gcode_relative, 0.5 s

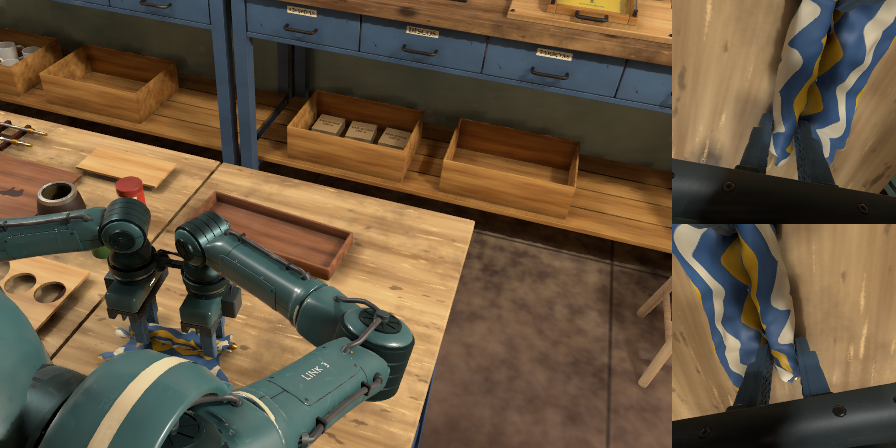R 442 -40 16, -2 0 -100, 99 13 -2, 24. L 428 71 16, -2 -1 -100, -99 -13 2, 23. Base. Camera -148 -415 816, 74 23 -63, 33 -94 4

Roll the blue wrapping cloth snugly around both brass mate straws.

T1 G91 G1 X-1.9 Y-0.8 Z1.4 A0.8 B-6.3 C0.1 S15.2
T2 G91 G1 X-2.4 Y0.1 Z1.5 A1.0 B-5.9 C-0.1 S17.3
